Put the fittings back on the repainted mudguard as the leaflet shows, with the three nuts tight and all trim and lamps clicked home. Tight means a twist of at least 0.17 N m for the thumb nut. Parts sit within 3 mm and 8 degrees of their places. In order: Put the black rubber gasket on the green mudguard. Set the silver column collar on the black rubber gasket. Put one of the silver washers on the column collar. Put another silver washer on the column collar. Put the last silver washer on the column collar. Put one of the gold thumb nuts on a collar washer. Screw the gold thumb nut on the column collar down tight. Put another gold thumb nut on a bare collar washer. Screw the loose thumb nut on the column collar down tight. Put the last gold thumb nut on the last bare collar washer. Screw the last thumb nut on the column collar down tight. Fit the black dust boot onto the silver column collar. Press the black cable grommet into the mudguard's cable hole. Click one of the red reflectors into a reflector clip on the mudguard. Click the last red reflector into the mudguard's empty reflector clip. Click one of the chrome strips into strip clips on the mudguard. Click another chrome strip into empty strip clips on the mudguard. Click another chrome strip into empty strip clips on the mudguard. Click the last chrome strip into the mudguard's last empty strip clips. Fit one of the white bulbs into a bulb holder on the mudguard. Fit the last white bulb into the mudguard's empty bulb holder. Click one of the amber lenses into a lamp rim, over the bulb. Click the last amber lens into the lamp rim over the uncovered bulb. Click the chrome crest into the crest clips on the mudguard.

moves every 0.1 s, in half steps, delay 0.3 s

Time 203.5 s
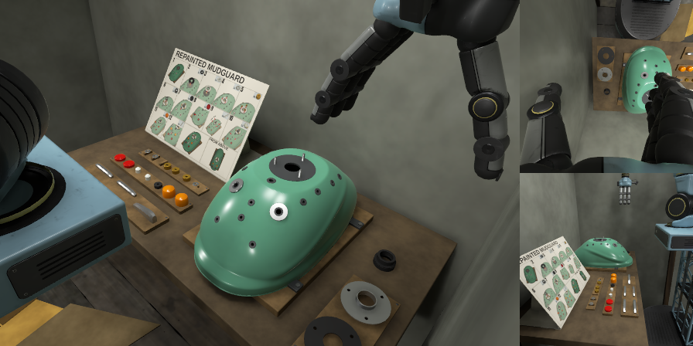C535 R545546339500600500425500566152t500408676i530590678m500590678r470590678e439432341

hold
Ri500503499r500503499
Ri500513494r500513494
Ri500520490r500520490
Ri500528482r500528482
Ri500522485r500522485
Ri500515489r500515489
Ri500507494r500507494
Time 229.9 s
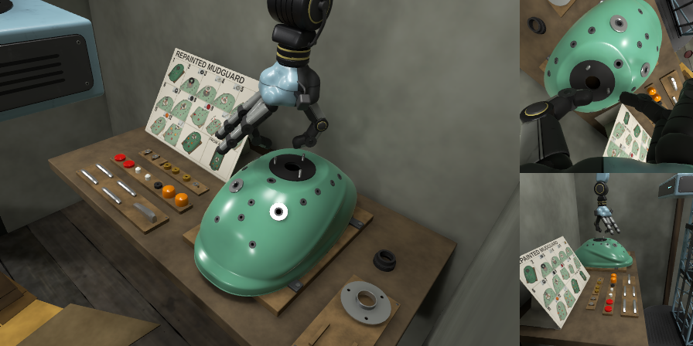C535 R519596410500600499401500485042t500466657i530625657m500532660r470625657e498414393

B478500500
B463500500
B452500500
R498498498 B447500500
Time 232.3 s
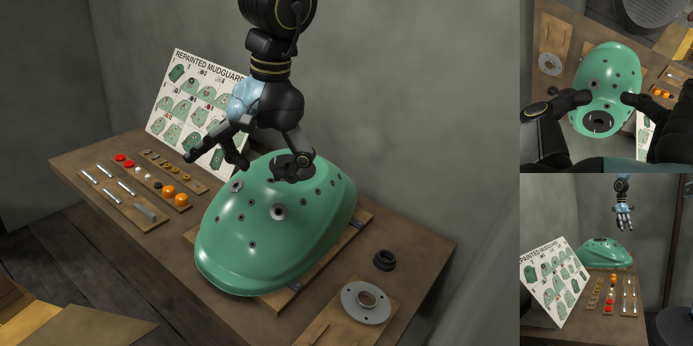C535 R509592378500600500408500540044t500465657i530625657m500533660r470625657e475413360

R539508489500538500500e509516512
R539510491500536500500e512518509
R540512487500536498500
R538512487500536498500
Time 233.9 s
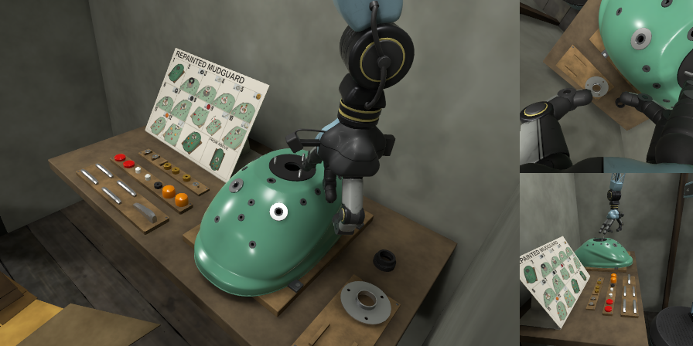C535 R542603369500600499498501600044t500465657i530625657m500533660r470625657e487431366

R531524493500536498500e515534511
R531526491500536498500e515534511
R529526491500536500500
R527528492500536500500
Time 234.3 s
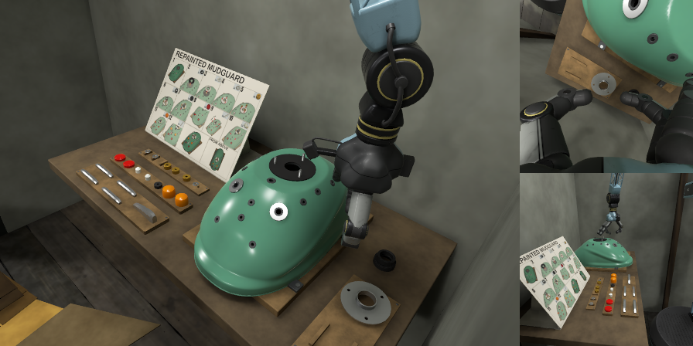C535 R549608366499600500526500597044t500465657i530625657m500533660r470625657e491438369

R527530494500536498500
R527532494500536498500
R525532492500536498500
R523532491500536500500
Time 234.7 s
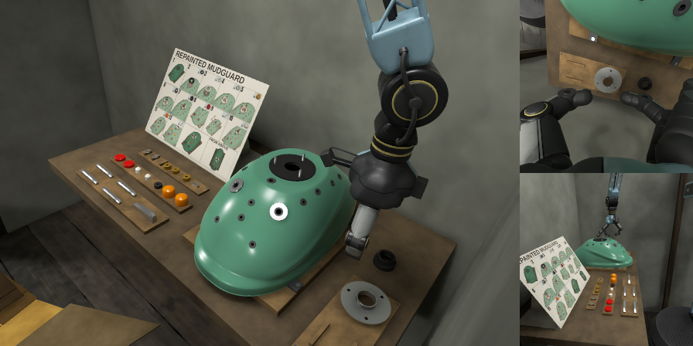C535 R556614365499600500552501586044t500465657i530625657m500533660r470625657e494447372

R521532491502536500500
R519536494502536498500
R518536496500536498500
R516536496500536500500
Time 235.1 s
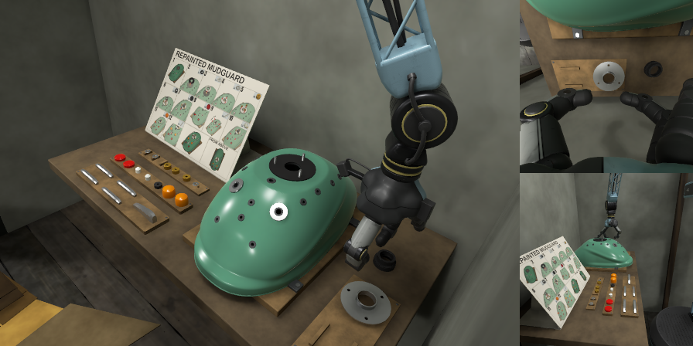C535 R561622363499600499573501568044t500465657i530625657m500533660r470625657e496456374

R511536495500536500500e505544513
R509538496500536498500e503542514
R506540499500536498500e503540512
R504540499502536498500e506544509
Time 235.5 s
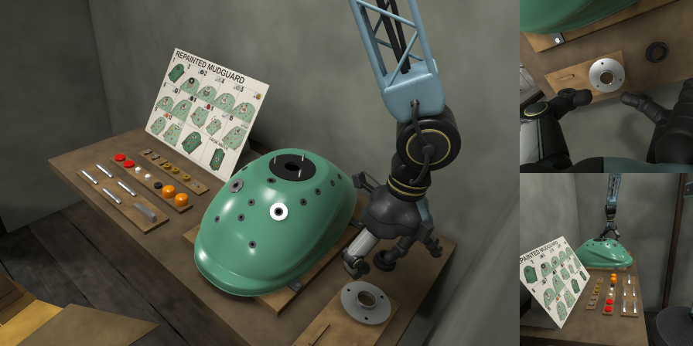C535 R565630362499600500590501544044t500465657i530625657m500533660r470625657e499466376

R502540500502530498500e504538507
R500534500500522500500
R500518500500512500500
R500506500
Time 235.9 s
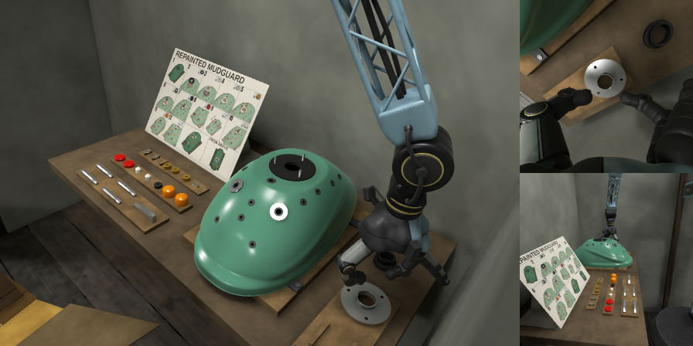C535 R566639362500600500598500518044t500465657i530625657m500533660r470625657e499475379

hold
hold
R500518500500502500500
R498536498500506500500
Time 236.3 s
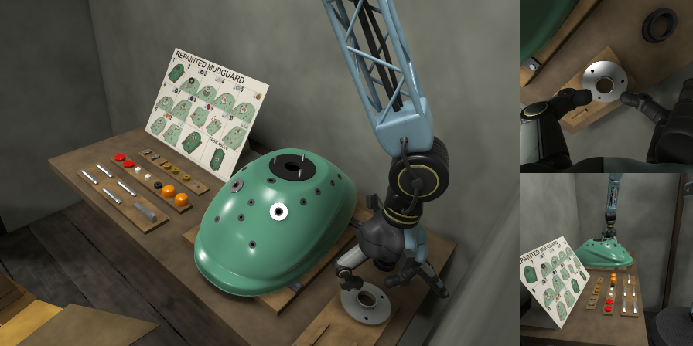C535 R566642362500600500599500511044t500465657i530625657m500533660r470625657e500480380

R497540497500506500500
R499532496500504498500
R499524496
R498518498
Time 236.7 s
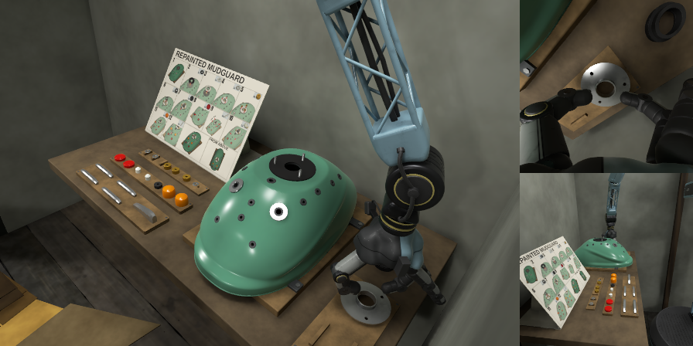C535 R566647361499600500600501508044t500465657i530625657m500533660r470625657e501483379

R500508500
hold
Rt500503500m500498500
Rt500506500m500495500
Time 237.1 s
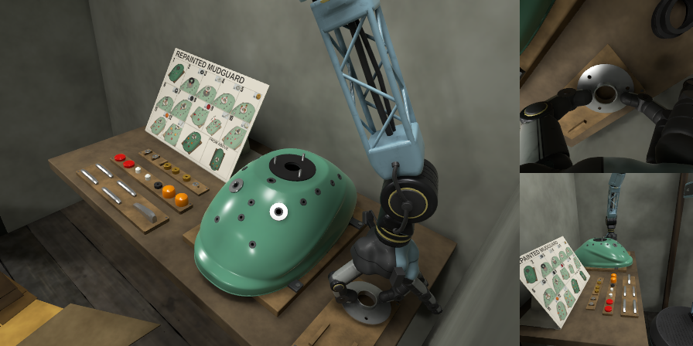C535 R566652361500600500600500507044t500465657i530625657m500533660r470625657e502488378

hold
Rt500505500m500495500
Rt500499500m500499500
Rt500500499i500498502m500497498r500498502
R500498500t500501499i500495504m500495498r500493506
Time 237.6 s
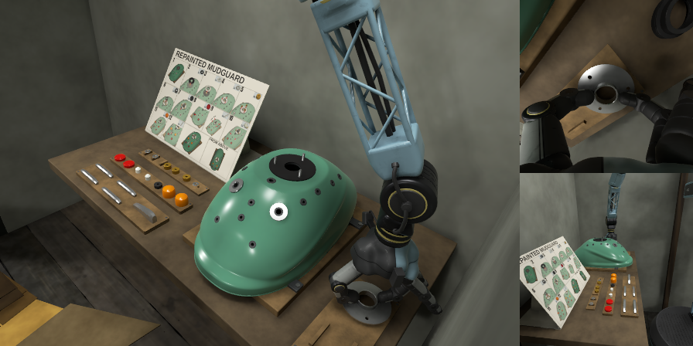C535 R566652361500600500600500507037t500469658i530625657m500529660r470625657e502488378

R500488500i500493506
R498476500t500503500i500494505r500492506
R498462500500498500500i500492506m500496499r500492506
R495450505500494500500t500504499i500493505m500495498r500492506
R489432517500490500500t500505498i500492506m500494498r500492505e481440515
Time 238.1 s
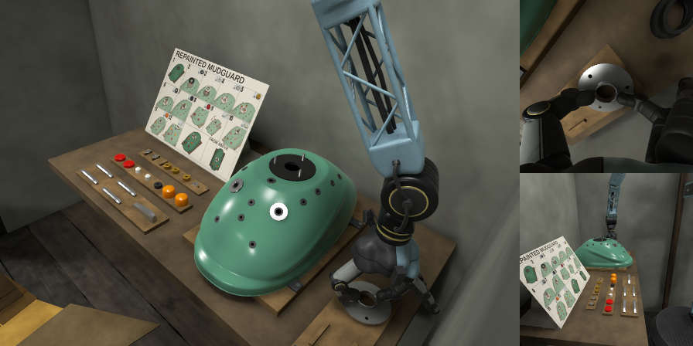C535 R566650361500600500600500507033t500470657i530619661m500526659r470619662e502487378

R480416529500486500500i500492505m500493498r500492505e468424524
R472408539500484502500i500492505r500492505e460420530
R466408547500484502500t500505498i500493504m500492497r500492505
R463412552498482502500i500493504r500492504
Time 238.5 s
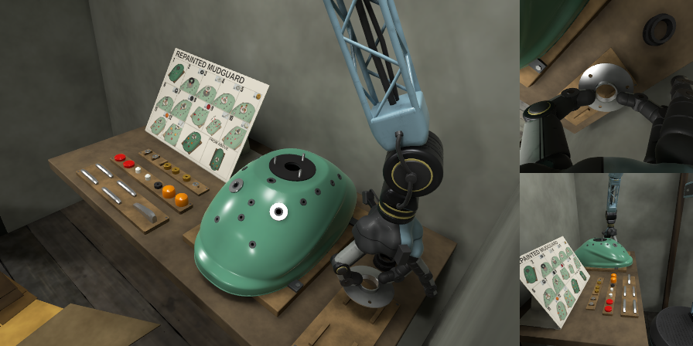C535 R564638363501600500599499513033t500470658i530611668m500526659r470609669e499477380

R459414554498482500500t500506498i500493503
R458418557498484500500i500494503r500496502
R457422561498484502500i500495502r500496502
R453430564498482502500i500496502e436446533
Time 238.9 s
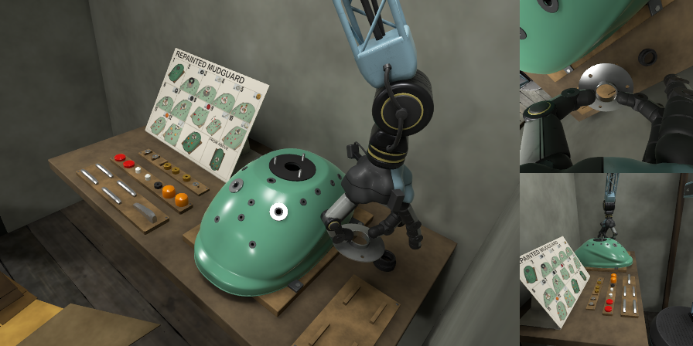C535 R556618374501600500597499526033t500470658i530602673m500526660r470600674e490458385

R452438566500482502500e434452534
R447446572500484502500e435458531
R444452576498484502500
R441464581498484500500
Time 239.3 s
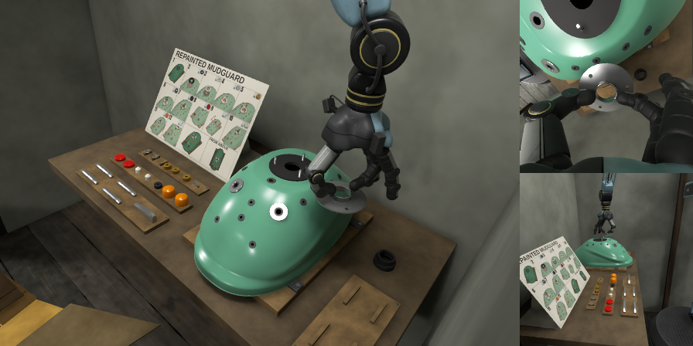C535 R546602387501600500593499538032t500471658i530596676m500526660r470595676e476443391

R441476583500484500500
R450496569500486502500
R462516550500488502500
R480530527500492500500e492520520
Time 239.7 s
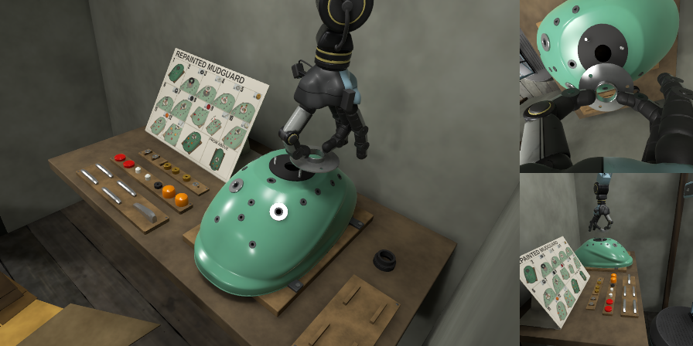C535 R534593404501600500587499549032t500471658i530595676m500526660r470595676e462434398

R494532510500496500500
R498520500
hold
hold
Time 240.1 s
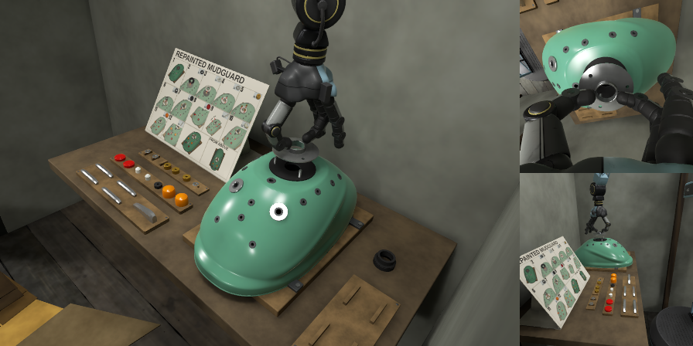C535 R527597413500600500583500555032t500471658i530595676m500526660r470595676e456435403

hold
R502512498
R501522496
R502520498
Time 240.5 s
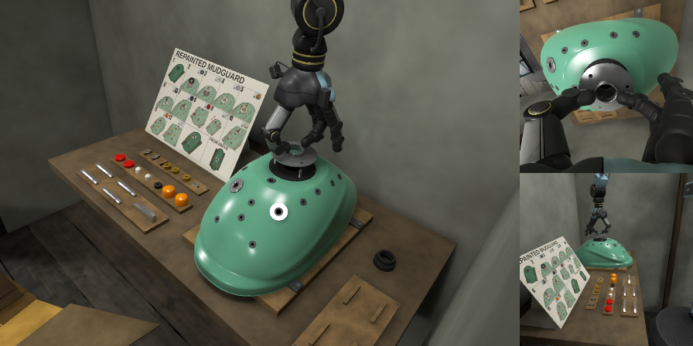C535 R527598413500600500583500556032t500471658i530595676m500526660r470595676e457437403

R502512500
R498506500
R498502502
R500500502
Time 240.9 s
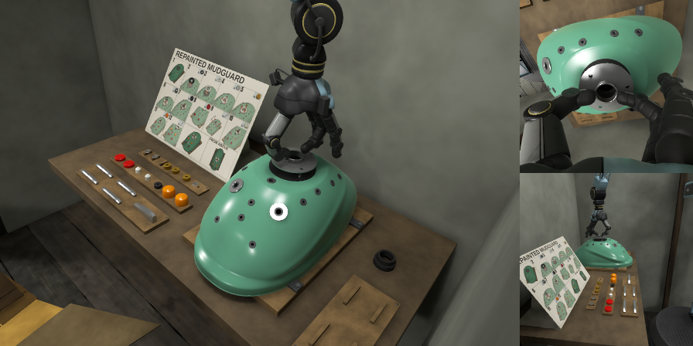C535 R527602413500600500583500556032t500471658i530595676m500526660r470595676e459439403

R502498500
R502500498
R501500496
R500500498
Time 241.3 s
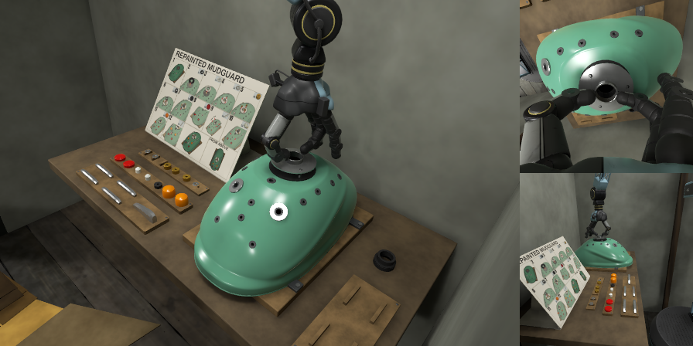C535 R527602413500600500583500556032t500471658i530595676m500526660r470595676e459440404

R496500501
R498506502
R502514502
R502516500
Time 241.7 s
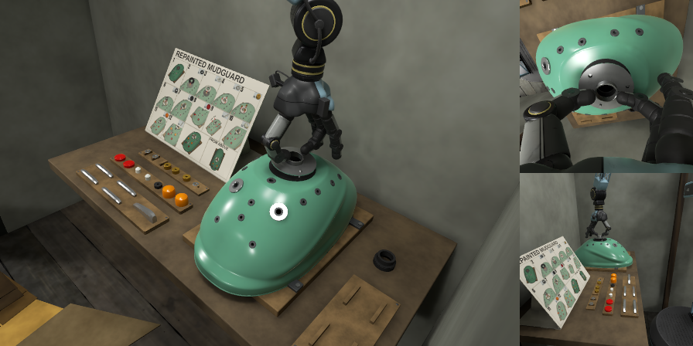C535 R527602413500600500583500556032t500471658i530595676m500526660r470595676e459440403

R500514500
Rm500493498
R500502500t500503499m500496499
Rt500498502i500530481m500502503r500530481
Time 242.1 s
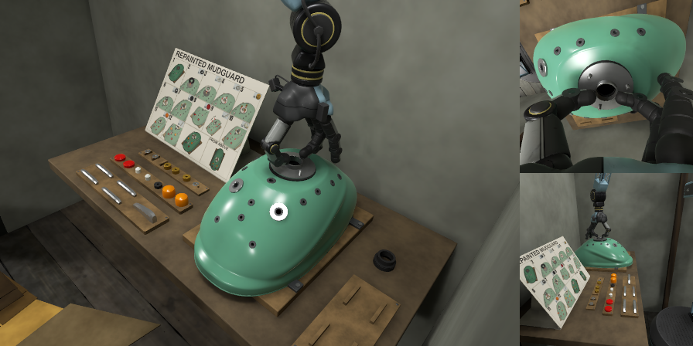C535 R527605413500600500583500556025t500473657i530595676m500522658r470595676e460441404

Rt500501502m500500503
Rt500504502m500498503
Rt500505500
Rt500501500m500503500
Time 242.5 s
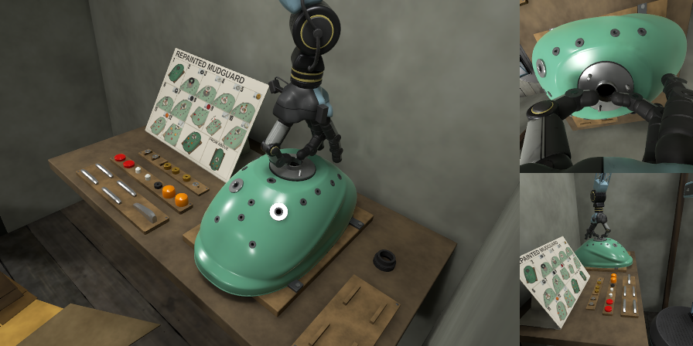C535 R527606413500600500583500556020t500476657i530609669m500519658r470609669e461442404

Rt500495500m500508500
Rt500491500m500511500
Rt500488500m500512500
Rt500490500m500510500
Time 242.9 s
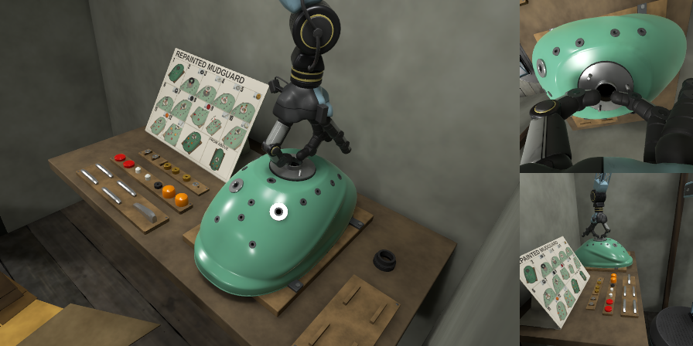C535 R527606413500600500583500556016t500479658i530624657m500518660r470624657e461442404

hold
Rm500503500
hold
hold
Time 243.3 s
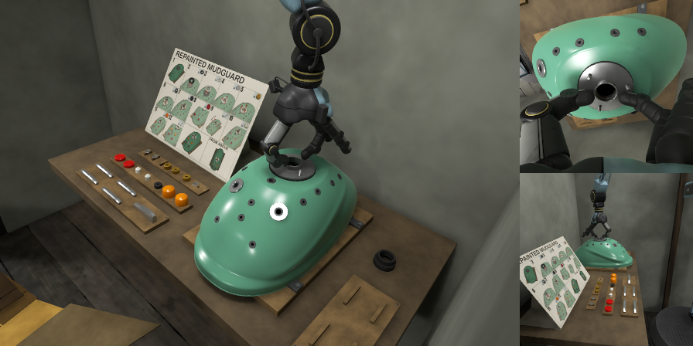C535 R527606413500600500583500556040t500468658i530624657m500531660r470624657e461442404

R500490500
R497476503500502500500t500498500m500499500
R484476512500506500500t500502500m500496500
R466488522500508500500t500506500m500492500
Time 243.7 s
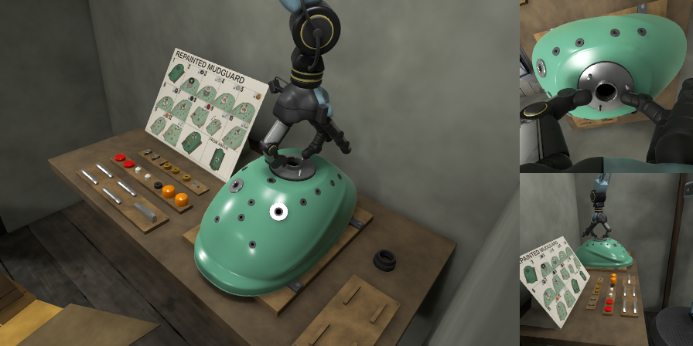C535 R527606413500600500583500556045t500465658i530624657m500533660r470624657e461442404

R449498538500512500500t500509500m500489500e451496528
R435500550500516500500t500511500m500495500
R423504557498520500500t500504500m500495500
R418510562498522500500t500502500m500497500
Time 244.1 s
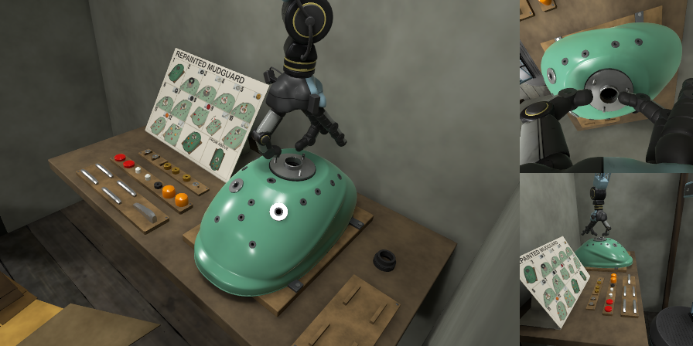C535 R522602416500600500586500551037t500468658i530624657m500528660r470624657e457439405

R417514560500522500500t500501500
R417516558500520500500t500502500e432510534
R416520556500520500500t500499500m500498500e428518537
R417524558500522500500t500502499i500497502m500495498r500497503e428522535
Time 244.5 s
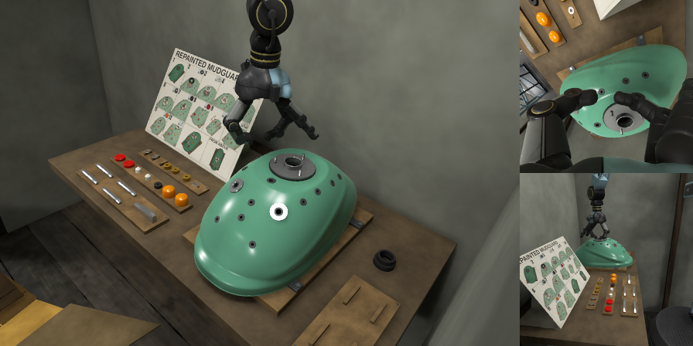C535 R505604429500600500593500537024t500474658i530624657m500522660r470624657e442439413

R419526559500522500500t500502500i500500499m500500501r500501500e431524532
R419528559500520500500i500501499m500501500e431528530
R419532558500520500500e433532530
R419536558502522500500t500501500e432536528
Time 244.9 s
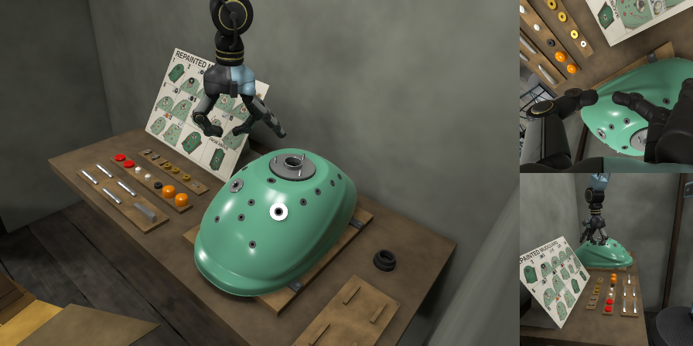C535 R487608442500600500598500521020t500475658i530623659m500518659r470624658e427443420

R421538557502522500500e434540525
R422540555500520502500e437542522
R424542554500520502500e439544520
R424544554502522500500e438548518
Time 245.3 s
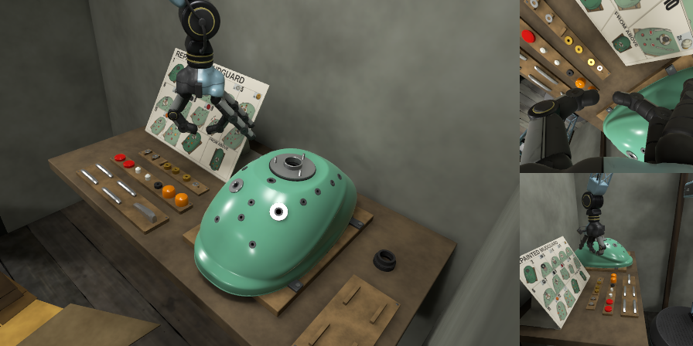C535 R469616455500600500600500505020t500477658i530625657m500520660r470624658e411450427

R425546556502522500500e438552516
R427548556502520500500
R430552551502520500500
R431554547502520500500
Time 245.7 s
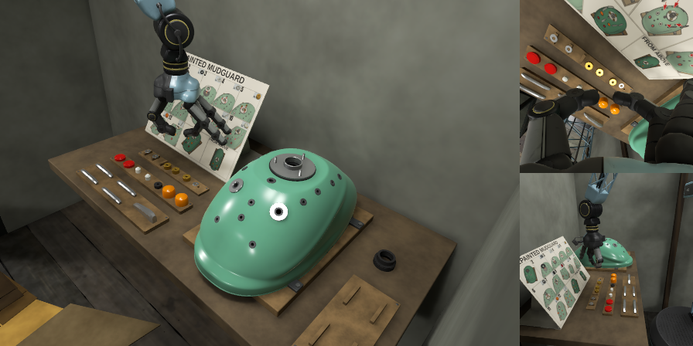C535 R452625467500600499599500488020t500477658i530625657m500520660r470624658e396460432

R440556542500520500500
R451554538500518500500e463564507
R469548526502512500500e477554505
R484540510502506502500
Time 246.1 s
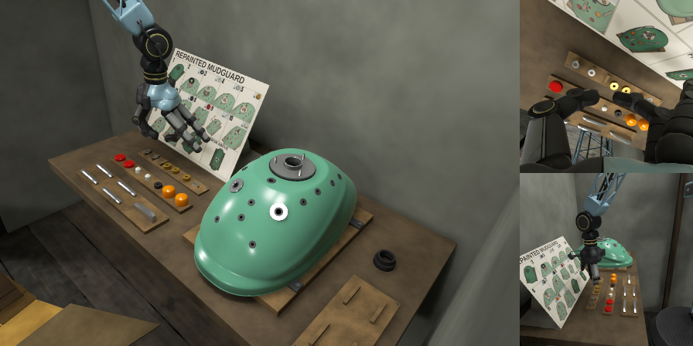C535 R436637478500600499596500473020t500477658i530625657m500520660r470624658e384473434

R496524501502504502500
R500508500502502500500
hold
hold
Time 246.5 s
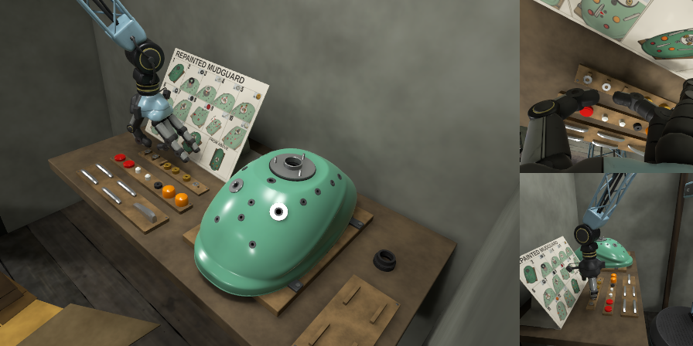C535 R431647482500600499594500465020t500477658i530625657m500520660r470624658e378485436

hold
hold
R502518498
R503536495
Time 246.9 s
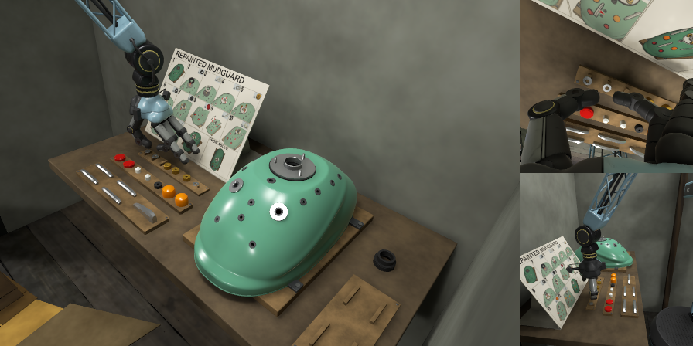C535 R430647482500600500593500464020t500477658i530625657m500520660r470624658e378486436

R503534495
R502518500
R500508498
hold
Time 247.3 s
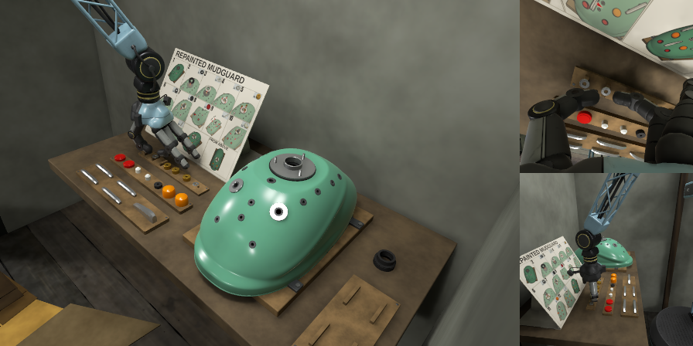C535 R431652482500600500593500464020t500477658i530625657m500520660r470624658e379489436

hold
Rt500502500m500499500
Rt500505500m500495500
hold
Rt500505500m500495500
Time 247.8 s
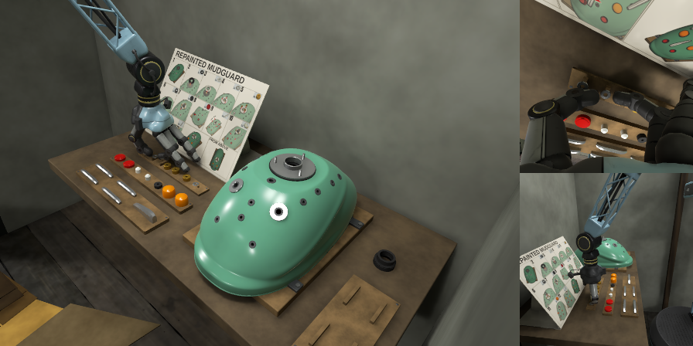C535 R431654482500600500593500464020t500477658i530625657m500520660r470624658e380491436

Rt500504500m500495500
Rm500495500
Rt500499500m500499500
Rt500501498i500497503m500497498r500499501
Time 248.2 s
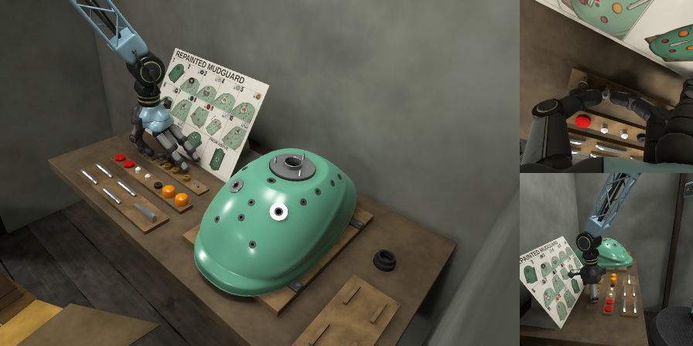C535 R431654482500600500593500464010t500482658i530625657m500515660r470624658e380491436

Ri500493506m500496497r500494505
R502500500t500503498m500495497r500492507
R502496500i500492506m500496498r500491507
R502488500t500503499i500492506r500492506
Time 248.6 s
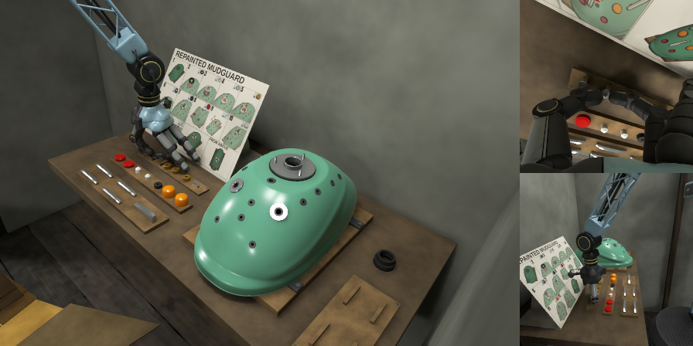C535 R431654482500600500593500464008t500482658i530624658m500514660r470624658e380491436

R502480500i500492506
R507474496i500492505r500494504
R516468490i500492505r500494504e502472498
R532456480e514458497
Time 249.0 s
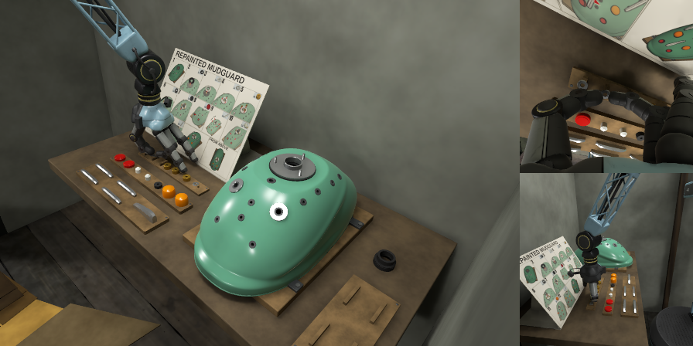C535 R431652482500600500593500464008t500482658i530614666m500513659r470613666e380490436

R545446471i500493504r500496502e524450497
R558436464e532444495
R567430460r500497501e537438492
R570430457i500498501r500496502e541436489
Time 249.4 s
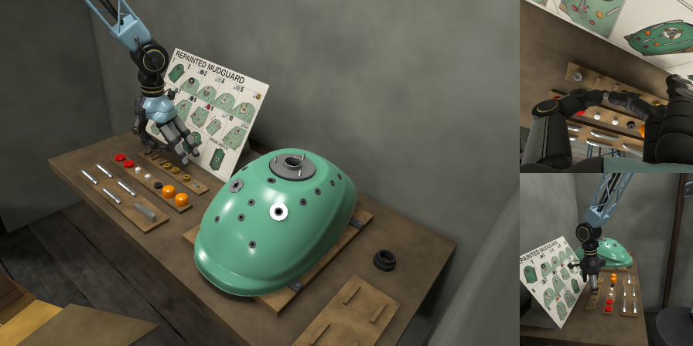C535 R436644479500600500593500464008t500482658i530606671m500513659r470607670e382483436

R570434455r500495502e541442489
R572438457e542450488
R574442456e544452486
R578444456e546458485
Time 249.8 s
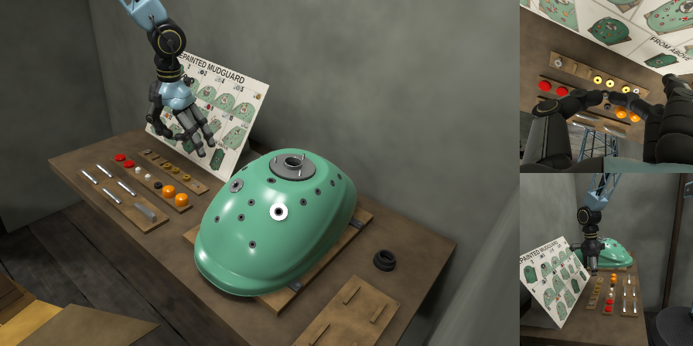C535 R451629470500600501593500464008t500482658i530601673m500513659r470603672e390469434

R580444453e544458484
R579446451e547462483
R579450451e549466483
R585456448e553472482
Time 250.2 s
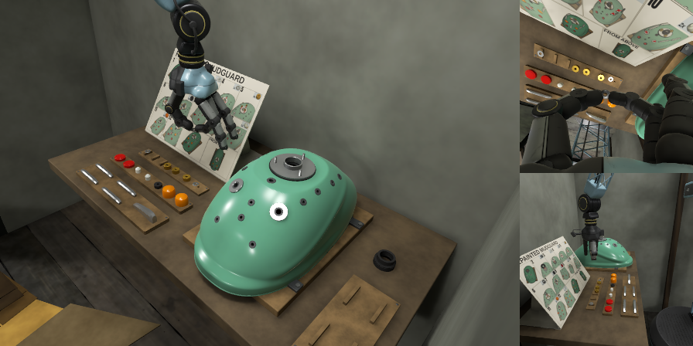C535 R467616460500600500593500464008t500482658i530601674m500513659r470600673e400457431

R588458447e557474481
R590466447e560484482
R590472447e560490484
R590476445e562494482
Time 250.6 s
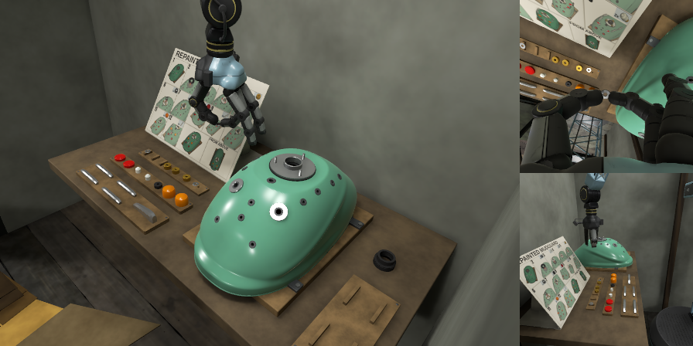C535 R485605449500600500593500464008t500482658i530601674m500513659r470600673e411449427

R588476447e563498481
R590484447e563502481
R590488447e567508481
R588494447e567512481
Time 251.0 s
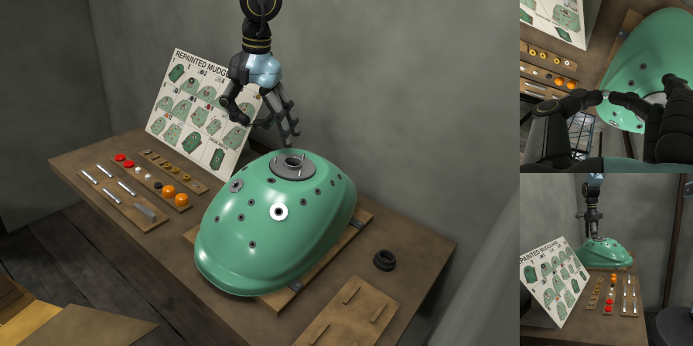C535 R505599438500600500593500464008t500482658i530601674m500513659r470600673e425446423

R583500448e563514479
R566504458e555514481
R546508469e538514487
R525516484e524516497
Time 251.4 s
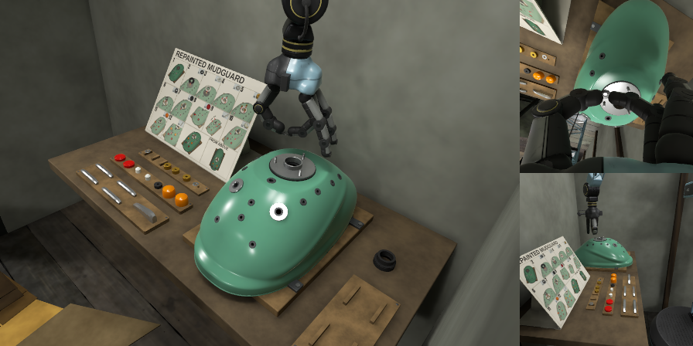C535 R525597426500600500593500464008t500482658i530601674m500513659r470600673e440447418

R509524494e515518501
R504516501e507512503
Re500504502
R500498500
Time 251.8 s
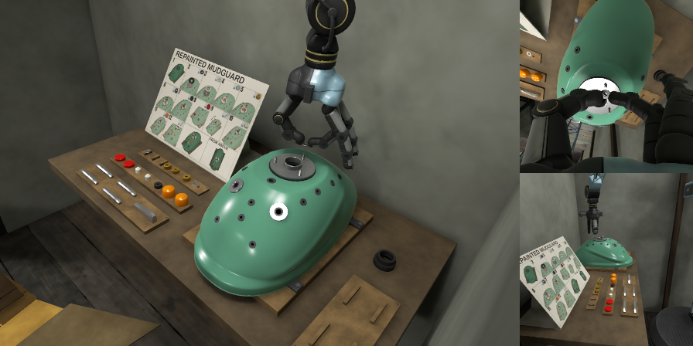C535 R533600420500600500593500464008t500482658i530601674m500513659r470600673e449451416

hold
R500502500
R500510498
R497518497
